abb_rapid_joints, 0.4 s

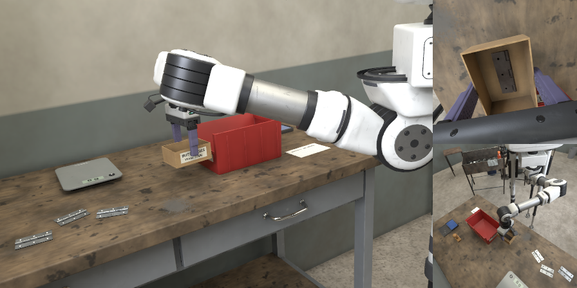R joints -18 110 94 89 70 87 -119, 731 -255 100, 0 0 -100, 76 -65 0, 78. Torso joints 629. Camera 342 683 413, 29 -91 -29, -96 -28 -9
MoveAbsJ [-17.9,110.0,93.8,88.7,70.0,86.8,-118.9], vmax, fine, tool0;
g_MoveTo 78.5;
Set_torso [628.6];

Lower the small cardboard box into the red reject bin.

MoveAbsJ [-17.4,111.8,89.7,85.5,68.4,91.8,-115.6], vmax, fine, tool0;
g_MoveTo 76.9;
